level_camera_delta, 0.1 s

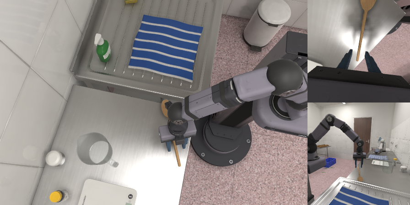R 93 1002 130, 5 97 -26, 98 0 19, 50. Camera 1920, 0 95 30, 100 0 0

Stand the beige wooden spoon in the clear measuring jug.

R500501500500500500500
